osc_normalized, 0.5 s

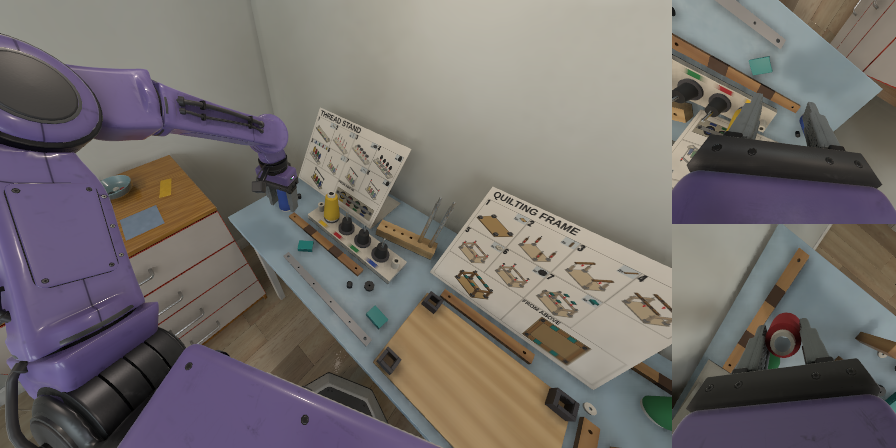R 316 -747 944, 11 -33 -94, -95 -32 0, 44. L 520 319 981, 0 0 -100, 9 100 0, 58. Base. Camera 123 24 1443, 61 21 -76, 32 -95 0

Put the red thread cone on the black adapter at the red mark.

[0.155, 0.449, 0.543, 0.009, 0.001, 0.239, 0.29, 0.000, 0.000, 0.000, 0.000, 0.000, 0.000, -0.23, 0.000, 0.000, 0.000]
